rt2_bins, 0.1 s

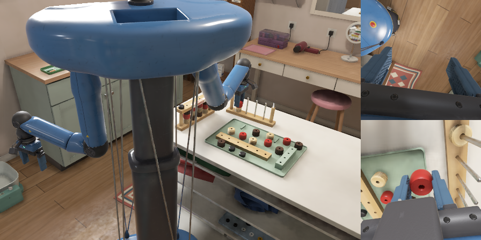R 435 -583 925, 0 0 -100, 61 -79 0, 38. L 220 472 864, 0 0 -100, 64 77 0, 94. Base. Camera -1007 152 1768, 82 -23 -52, -26 -97 2

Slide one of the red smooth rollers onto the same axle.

0 138 129 134 128 128 128 254 128 128 128 128 128 128 0 128 128 128
